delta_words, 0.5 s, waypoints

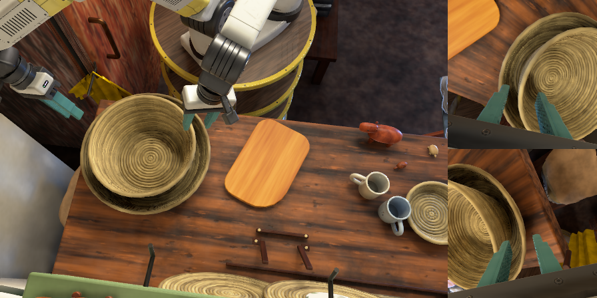R -401 875 434, 41 90 -16, -84 44 31, 36. L -71 841 388, -27 96 -6, -94 -28 -21, 44. Camera 1022, 0 93 35, 100 0 0

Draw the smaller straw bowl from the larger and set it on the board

R right 35 down 77 near 16 cw 3 tipright 1 L left 26 down 74 near 7 tipnear 1
